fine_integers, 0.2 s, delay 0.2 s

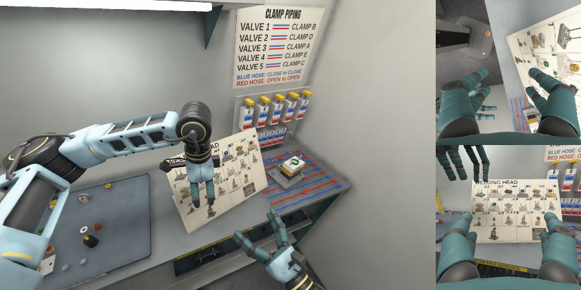R 355 -62 1012, 77 64 7, 64 -77 0, 112, tips 19 -66 131, 19 66 131, -19 66 131, -19 -66 131. L 387 102 1106, 1 0 -100, 94 33 1, 64, tips 19 40 131, 19 -40 131, -19 -40 131, -19 40 131. Base. Camera 134 18 1479, 77 12 -62, 16 -99 0
35532,-6195,101210,-17486,-6369,-18715,11170,1857,-6595,13111,1857,6580,13117,-1857,6580,13117,-1857,-6584,13115,38684,10240,110640,18089,25556,57,6422,1861,4035,13105,1857,-4008,13096,-1857,-4012,13104,-1857,3999,13085,0,0,0

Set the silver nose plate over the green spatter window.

35660,-6413,101141,-17480,-6346,-18696,11170,1858,-6583,13116,1857,6567,13123,-1857,6567,13123,-1857,-6567,13123,38829,10003,110608,18113,25586,87,6430,1861,4033,13105,1857,-4046,13096,-1857,-4051,13104,-1857,4037,13085,-1215,1779,-21
